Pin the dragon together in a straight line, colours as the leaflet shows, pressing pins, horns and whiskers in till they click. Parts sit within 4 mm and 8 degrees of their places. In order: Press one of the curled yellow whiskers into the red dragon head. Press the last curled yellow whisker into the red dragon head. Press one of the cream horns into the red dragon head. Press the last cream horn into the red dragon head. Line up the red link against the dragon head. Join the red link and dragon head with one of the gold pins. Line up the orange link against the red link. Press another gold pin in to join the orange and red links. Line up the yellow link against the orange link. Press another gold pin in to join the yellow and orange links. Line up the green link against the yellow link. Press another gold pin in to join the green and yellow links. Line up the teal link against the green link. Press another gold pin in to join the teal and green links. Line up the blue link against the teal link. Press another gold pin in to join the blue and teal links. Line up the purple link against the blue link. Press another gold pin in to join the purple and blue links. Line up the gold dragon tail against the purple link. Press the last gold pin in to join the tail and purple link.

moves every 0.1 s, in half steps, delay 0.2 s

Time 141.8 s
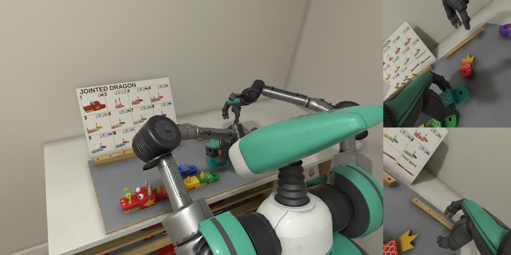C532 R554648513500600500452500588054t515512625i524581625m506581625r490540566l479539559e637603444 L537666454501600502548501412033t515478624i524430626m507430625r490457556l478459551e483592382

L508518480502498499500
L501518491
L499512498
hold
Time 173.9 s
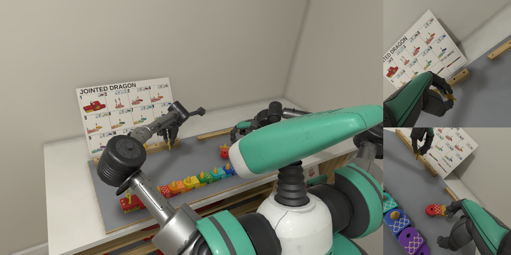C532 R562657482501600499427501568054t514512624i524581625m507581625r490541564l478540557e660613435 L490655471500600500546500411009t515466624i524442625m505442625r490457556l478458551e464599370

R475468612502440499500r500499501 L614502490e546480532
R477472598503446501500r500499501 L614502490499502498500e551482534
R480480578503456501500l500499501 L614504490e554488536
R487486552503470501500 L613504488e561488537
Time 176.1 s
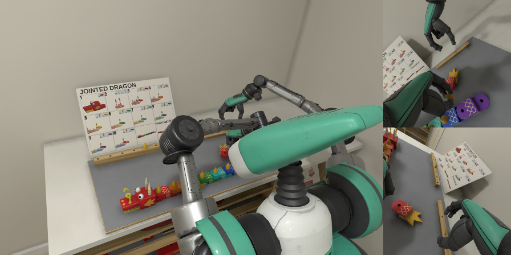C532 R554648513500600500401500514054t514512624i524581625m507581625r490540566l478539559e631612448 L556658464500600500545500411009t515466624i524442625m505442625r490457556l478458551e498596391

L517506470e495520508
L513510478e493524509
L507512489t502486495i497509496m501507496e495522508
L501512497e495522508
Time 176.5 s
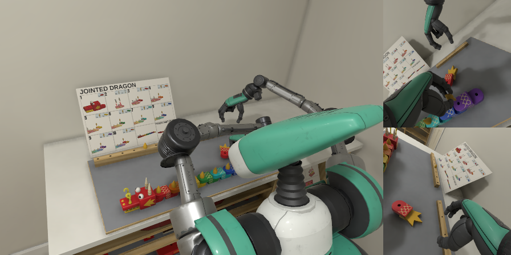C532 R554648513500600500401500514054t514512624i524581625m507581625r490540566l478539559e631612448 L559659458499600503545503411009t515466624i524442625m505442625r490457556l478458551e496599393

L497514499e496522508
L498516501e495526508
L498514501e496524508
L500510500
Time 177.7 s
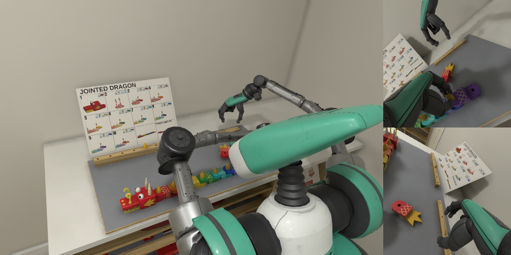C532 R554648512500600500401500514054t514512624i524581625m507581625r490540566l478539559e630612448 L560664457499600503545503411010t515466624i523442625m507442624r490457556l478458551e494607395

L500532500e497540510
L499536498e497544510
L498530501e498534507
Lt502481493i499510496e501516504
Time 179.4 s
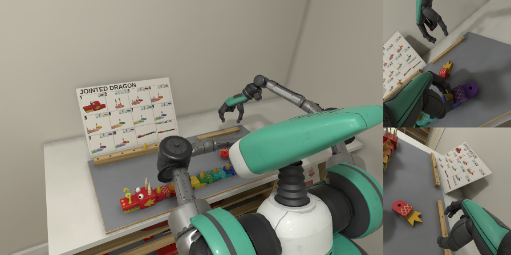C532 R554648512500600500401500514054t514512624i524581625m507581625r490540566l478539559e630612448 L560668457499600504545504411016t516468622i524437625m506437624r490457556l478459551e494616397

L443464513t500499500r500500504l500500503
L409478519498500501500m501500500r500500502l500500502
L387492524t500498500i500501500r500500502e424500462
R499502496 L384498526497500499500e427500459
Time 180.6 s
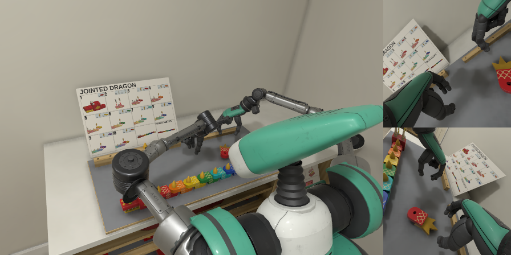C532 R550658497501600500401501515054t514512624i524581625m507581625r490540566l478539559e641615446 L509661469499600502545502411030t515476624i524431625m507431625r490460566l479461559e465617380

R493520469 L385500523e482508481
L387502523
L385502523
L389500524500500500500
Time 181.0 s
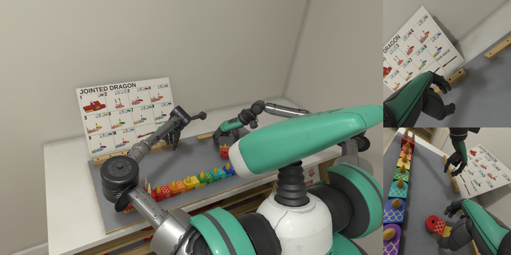C532 R547665485500600500401500515054t514512624i524581625m507581625r490540566l478539559e645616444 L486661474499600500545501411030t515476624i524431625m507431625r490460566l479461560e460619375

L407500519
L431500515
L462500508
hold
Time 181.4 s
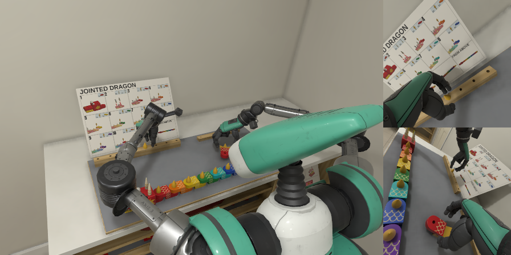C532 R547665485500600500401500515054t514512624i524581625m507581625r490540566l478539559e645616444 L464661479500600500545500411030t515476624i524431625m507431625r490460566l479461560e459621374

hold
hold
hold
hold
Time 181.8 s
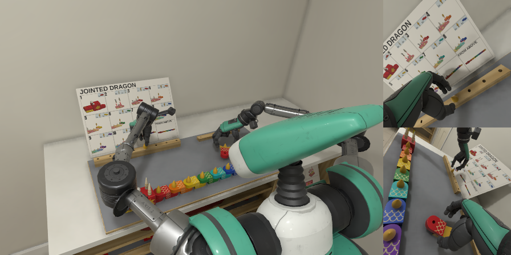C532 R547665485500600500401500515054t514512624i524581625m507581625r490540566l478539559e645616444 L460661480500600500545500411030t515476624i524431625m507431625r490460566l479461560e459622374

hold
R502510499t501505500i500495500m500495500
R504524499
R504532499t500505500i500495500m500495500
R502530499t500504500i500495500m500495500
R500518500t500504500i500495500m500495500
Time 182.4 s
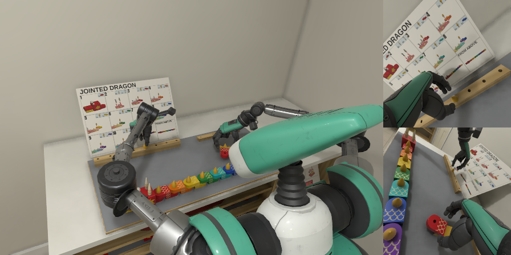C532 R547668485500600500401500515047t515515624i524577625m507577625r490540566l478539559e645616444 L460661480499600500545501411030t515476624i524431625m507431625r490460566l479461560e459622374

Rt500504500i500495500m500495500
Rt500504500i500495500m500495500
Rt500504500i500495500m500495500
Rt500501500i500499500m500499500
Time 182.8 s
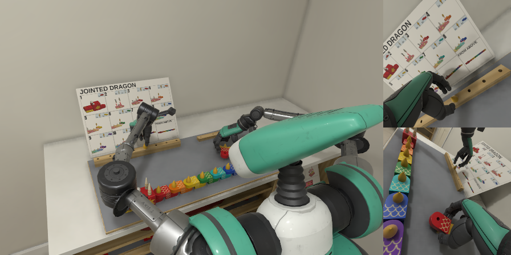C532 R547672485500600500401500515037t515520624i524571626m506571625r490540566l478539559e645618445 L460661480499600500545501411030t515476624i524431625m507431625r490460566l479461560e459622374

R502498499t500507499i499497499m500498499r500500499l501500499
R509488497500506500500t501513498i499495499m500496498r500500497l501500497
R519478493500516500500t501516496i499493498m499494497
R539474485500532500500t501514497r500500497
R558480479499546498500t501515497i499491498m499492498r500500497l501501497
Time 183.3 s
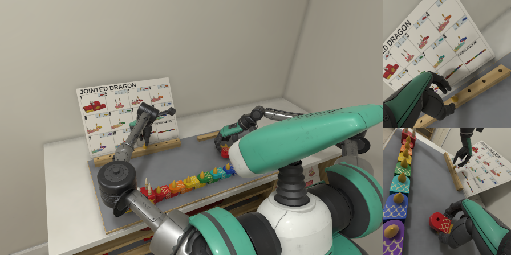C532 R548670485500600500402500517034t515521624i524570626m507570625r490540564l479539558e646618444 L460661481500600500545500411030t515476624i524431625m507431625r490460566l479461560e459622374

R576482474500560500500e576494451 Le499500498
R585484471500570500500m500492498r500500497
R591482469500576500500r500501497l500500498
R589484469497574499500
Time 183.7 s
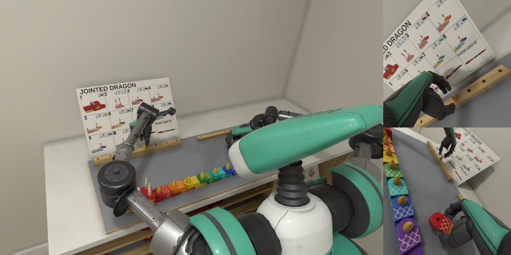C532 R561667481500600500414500550033t515521624i524569625m506569625r490540561l479540554e658616437 L460661480500600500545501411030t515476624i524431625m507431625r490460566l479461560e459622374

R574486475497564499500
R557490481499548498500r500501498l500501498
R533494490499528498500
hold
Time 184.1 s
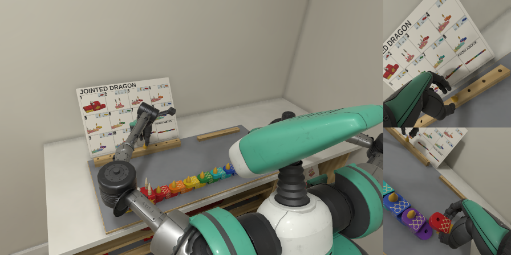C532 R577664475499600500447499585033t515521624i524569625m506569625r490541558l479540553e671621426 L460661480500600500545501411030t515476624i524431625m507431625r490460566l479461560e459622374

Rr500501499l500501499
hold
hold
hold
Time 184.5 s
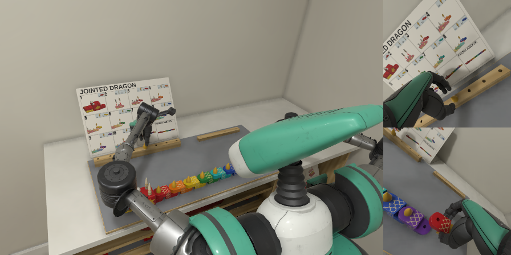C532 R580663474499600500454500589033t515521624i524569625m506569625r490542557l478541551e673623424 L460661480500600500545501411030t515476624i524431625m507431625r490460566l479461560e459622374

hold
R500514489t501518496m500492498r499501499 L500512500t500495500i500504500m500505500
R499528479500502500500i499491498 L500524500499500498500
R497534475 L500534500i500504500m500505500
R497528480502502499500m500491497 L500530500t500496500i500504500m500506500e499506503
R500524487 L500520500t500496500i500504500m500505500
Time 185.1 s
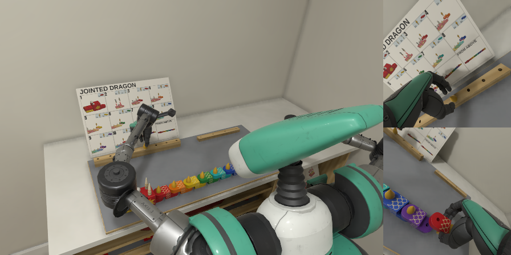C532 R580666472500600500454500589033t515521624i524569625m506569625r490543556l478542551e673624424 L460663480500600500545500411024t515473624i524434625m507434625r490460566l479461560e459623374

R500520494 Lt500496500i500504500m500506500
Lt500496500i500504500m500505500
R500504500 Lt500501500i500504500m500506500
R500500500 Lt500501500i500505500m500500499
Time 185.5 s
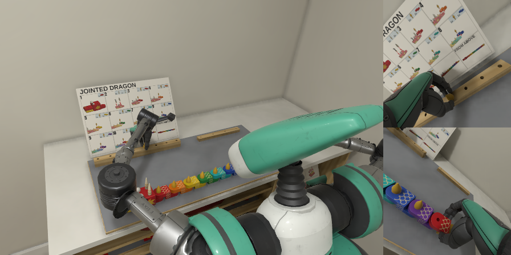C532 R579671470500600501455499589033t514521624i524569625m507569625r489543556l478542551e673625424 L460668481500600500545500411014t515469624i524438625m507440626r490460566l479461560e459624374

Lt500497499i500501500m499502499
Lt500489497i499502499m499504498r500500499l500499499
Lt501484496i499505498m499508497r500500497l501500497
Rt503519496 Lt501487496m500507497
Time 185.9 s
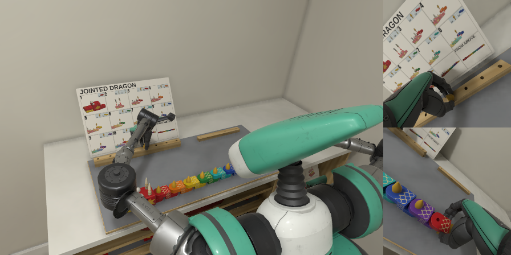C532 R579672470500600501455499589033t514521624i524569625m507569625r489543556l478542551e673625424 L460668481500600500545500411013t515470625i524441626m507442625r490460566l479461560e459624374

Lt501489497i499506498r500500497l501499497
Lr500500497l501499497
Rt501509498i500496499m499496499 L500494500t501488497i498507498
R500498500t499500500i500499500m500499500 L500484500r500500497l500500498
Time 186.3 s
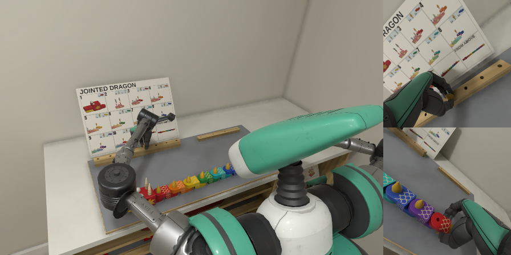C532 R579672470500600501455499589033t515521624i524569625m507569625r489543556l478542551e673625424 L460668481500600500545500411010t515467624i524441625m506443625r490460563l479461557e459624374

Rt500499500i500501500m500501500 L500462500t500487496m499507497r500500497l500500498
Rt500499500i500502500m500502500 L502436499i499507497l500500498
R500492500t500499500i500503500m500503500 L525432497r500499498l500499498
R500486500t500498500i500503500m500503500 L564450495
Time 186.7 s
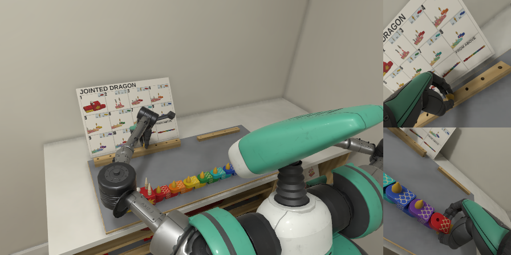C532 R579672470500600501455499589036t515519624i524569626m507570626r489543556l478542551e673625424 L459664481500600500545500411010t516467624i523441626m506443625r490460559l479460554e459623374

R504474500t500493500i500508500m500508500r500499504l500499503 L598476494e512478508
R513462501t500495500 L610492491t501487496r499499499l500499499e514482514
R535450508t500497500r500498507l501498506 L614500490t501485495i498508497m500508496e518488519
R565446519l501499503 L616504491t501484494e524490525
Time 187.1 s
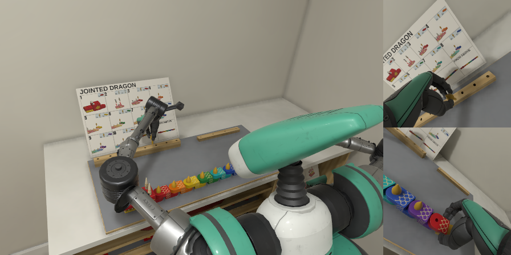C532 R579669470500600501455499589042t515517625i524574626m507574626r490543556l478541551e673625424 L470654480500600500545500411009t515467624i524441625m506444625r491459558l479459552e461618375

R588442525r500500504 L614502492r500499499
R599444525r500500502l500500502 L616502491
R599444525r500500502 L616504491r500498499
R597446526499502498500 L616504491
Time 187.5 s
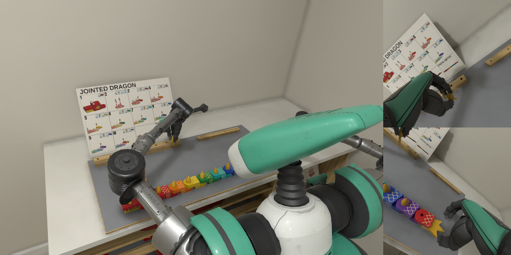C532 R591659473499600501455499589051t514514624i524579625m507579626r490541563l479540556e679629416 L493655478500600500545500411009t515466624i523441625m506444625r490459557l478458551e465616379

R597446526r500500502l500500502 L615504489e550486537
R597444526r500499501 L615502489
R589448523l501500501 L616502491
R570460517 L616504491
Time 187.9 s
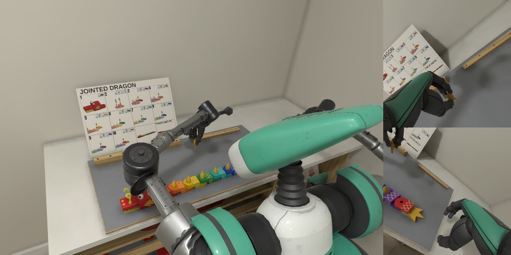C532 R610648478499600500455500589051t515514624i524579625m507579626r490541565l478540558e683635408 L516656476500600500545500411009t515466624i523441625m506444625r490457556l478458551e473615386

R545474511501500497500e504494492 L614504492e571494536
R521488505 L614502490e576494534
L614502490e581494530
R500498500 L615504489t500485495e587500528
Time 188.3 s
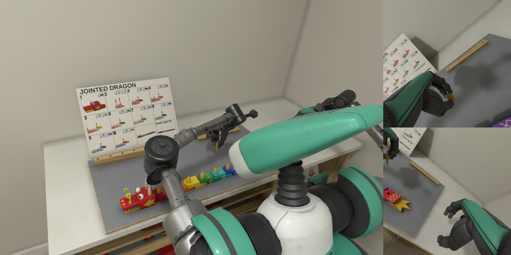C532 R625640481499600500455499589051t514514624i524579625m507579626r490540566l479540559e684636405 L540657474500600500545500411009t515466624i523441625m506444625r490457556l478458551e486613394

L604504492e582498521
L585504492
L554500495
L525498497
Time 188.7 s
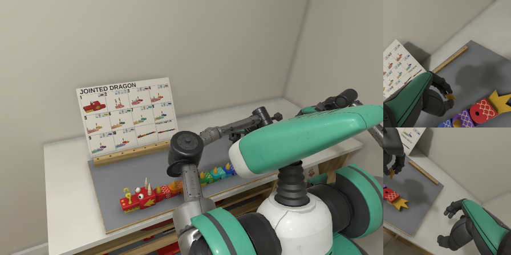C532 R626639481500600500455500589051t515514624i524579625m507579626r490540566l479540559e684635405 L562658471500600500545500411009t515466624i523441625m506444625r490457556l478458551e503613399

hold
hold
hold
hold
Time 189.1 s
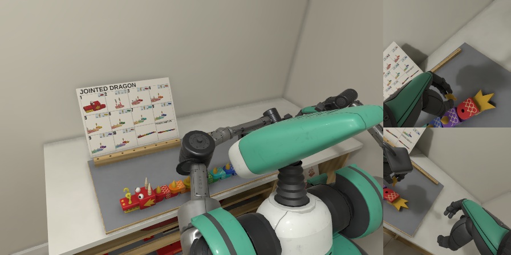C532 R626639481500600500455500589051t515514624i524579625m507579626r490540566l479540559e684635405 L569658471500600500545500411009t515466624i523441625m506444625r490457556l478458551e509613400

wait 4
R499500498
hold
hold
hold
L508500486501500502500t499485495m500509496
L516502473
L522502466501500502500
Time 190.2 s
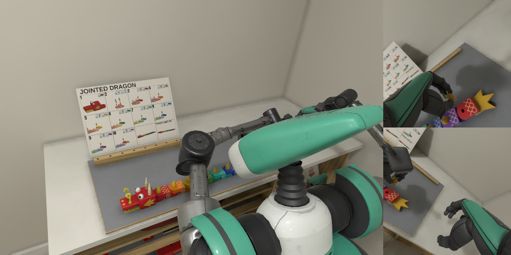C532 R626639481500600500455500589051t515514624i524579625m507579626r490540566l479540559e684635405 L569658471500600500545500411009t515466624i523441625m506444625r490457556l478458551e509613400

L519504470501500502500
L513508478
L507512489
L501514497
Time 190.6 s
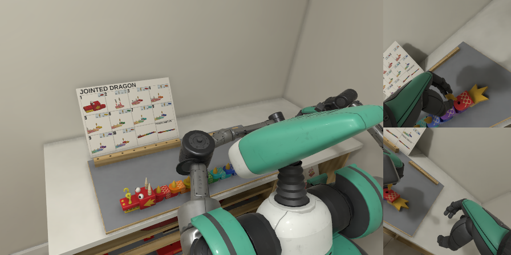C532 R626639481500600500455500589051t515514624i524579625m507579626r490540566l479540559e684635405 L572658465499600501545501411009t515466624i523441625m507444625r490457556l478458551e509612400

L498512501
L496514501
L498516501
L500512500
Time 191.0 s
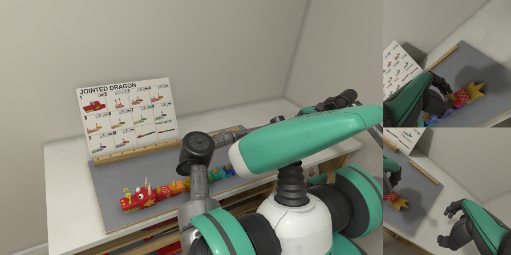C532 R626639481500600500455500589051t515514624i524579625m507579626r490540566l479540559e684635405 L573661464498600501545501411009t515466624i523441625m507444625r490457556l478458551e509614400

hold
hold
L502502499t500482494m499510495
L502506499t500481493i499509497m499511494
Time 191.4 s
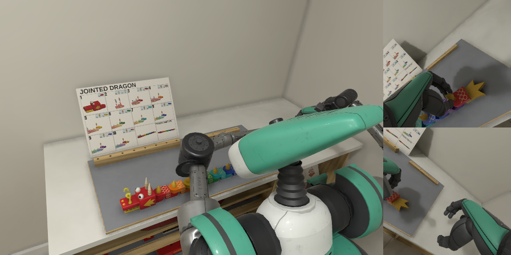C532 R626639481500600500455500589051t515514624i524579625m507579626r490540566l479540559e684635405 L573663464498600501545501411009t515466624i523441625m507444625r490457556l478458551e509615401

L502516499e504498500
L502524499e505504502
L502530499501500502500
L501534497t500481493e500524504
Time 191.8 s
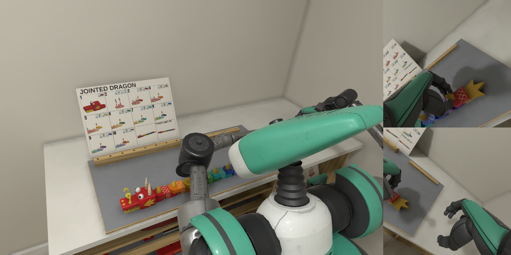C532 R626639481500600500455500589051t515514624i524579625m507579626r490540566l479540559e684635405 L573664464498600501545501411009t515466624i524441625m507444625r490457556l478458551e509615401

L500528500e500524504
hold
L500516500t503480493m499510495
hold
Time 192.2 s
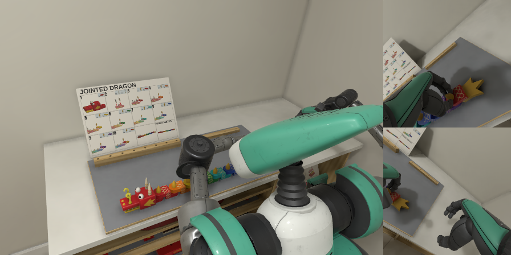C532 R626639481500600500455500589051t515514624i524579625m507579626r490540566l479540559e684635405 L573668464498600502545502411009t514466624i524441625m507443625r490457556l478458551e509617401

hold
L500512500t501490497i499505499m499506498
L500510500t500501500i500501500m500501500
L500508500i500499500m500499500
Lt500502500i500498500m501498500
L500506500t500502500i500497500m500497500
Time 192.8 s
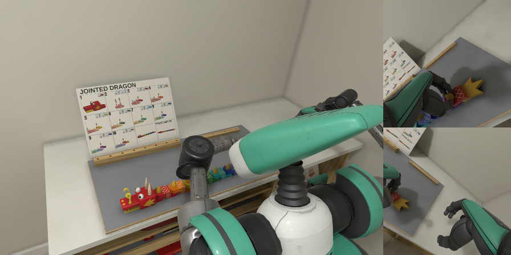C532 R626639481500600500455500589051t515514624i524579625m507579626r490540566l479540559e684635405 L573668464498600501545502411010t514467624i525441625m507442625r490457556l478458551e509617401

L500504500t500503500i500497500m500497500
L500498500t500511501i500490500m500488500r500501504l500500502
L497488499t501519501i500482500m500481500l500501503
L488474496t501524501i499477500m500478500r500502507l501503504
L473460491t501517500i499484500m500484500r500500504l501502505
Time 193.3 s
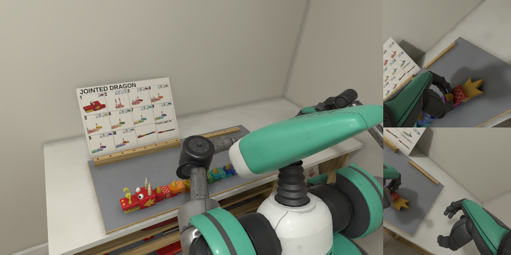C532 R626639481500600500455500589051t515514624i524579625m507579626r490540566l479540559e684635405 L573668464498600501545502411023t514472624i525434625m507435625r490458558l478458552e510617401

L446454480499500498500t500508500i499493500m500492500r500499503l500500503
L419454470t500501500r500500502l500500503e417476477
L406456464e405478469
L403456463l500500502e410480463
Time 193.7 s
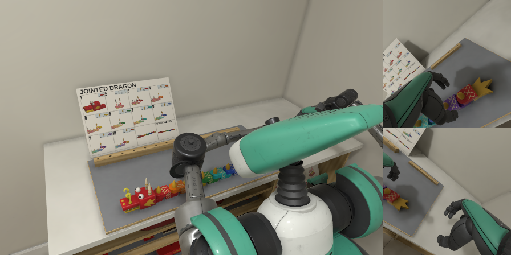C532 R626639481500600500455500589051t514514624i524579625m507579626r490540566l479540559e684635405 L566660462498600501545502411061t515492624i524415625m507416625r490458563l478460557e504615400

L403456463r500501501l500500502e411482456
L403454463497500499500r500501501e413484449
L403456463r500501501
L403456463r500500501
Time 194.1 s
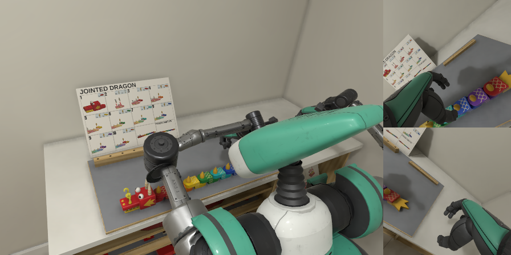C532 R626639481500600500455500589051t515514624i524579625m507579626r490540566l479540559e684635405 L546651454499600501545502411060t515491624i524416625m507415625r490459565l478461559e485610392

L403456463r500500501
L403456463e432492431
L403456463
L403456463
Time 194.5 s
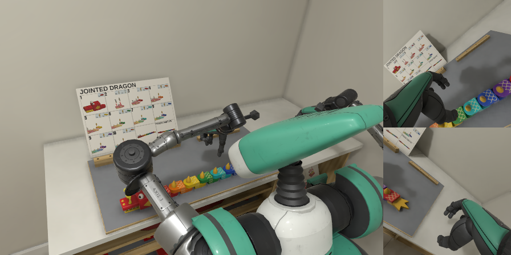C532 R626639481500600500455500589051t515514624i524579625m507579626r490540566l479540559e684635405 L527643447499600501545501411060t515491624i524416625m507415625r490460566l478461560e469609381

L403456463497500499500
L407458466
L421464471
L442472476500500500500e479496454
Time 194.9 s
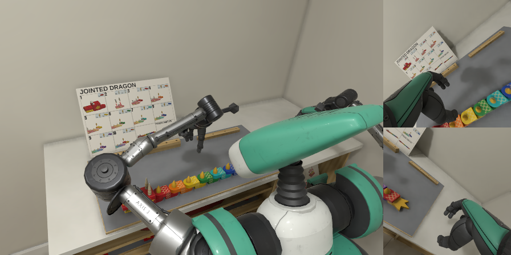C532 R626639481500600500455500589051t515514624i524579625m507579626r490540566l479540559e684635405 L508634440500600500545500411060t515491624i524416625m507415625r490460566l478461560e457609366

L469484486e490494472
Le496498489
hold
L500500500
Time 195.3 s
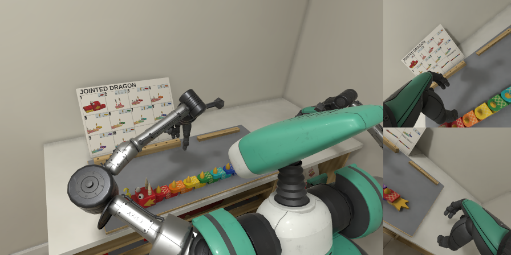C532 R626639481500600500455500589051t515514624i524579625m507579626r490540566l479540559e684635405 L497629436500600500545500411060t515491624i523416625m507415625r490460566l478461560e452609356

hold
hold
hold
hold
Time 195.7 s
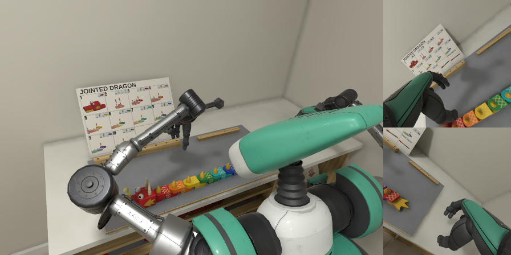C532 R626639481500600500455500589051t515514624i524579625m507579626r490540566l479540559e684635405 L497629436500600500545500411060t515491624i523416625m507415625r490460566l478461560e452610356

hold
hold
hold
hold
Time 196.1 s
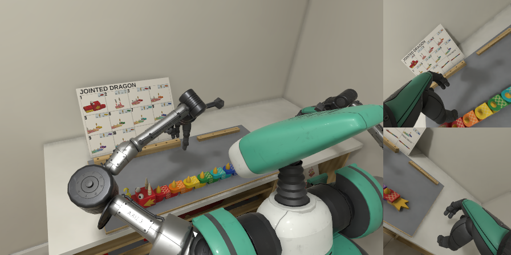C532 R626639481500600500455500589051t515514624i524579625m507579626r490540566l479540559e684635405 L497629436500600500545500411060t515491624i523416625m507415625r490460566l478461560e452610356

done
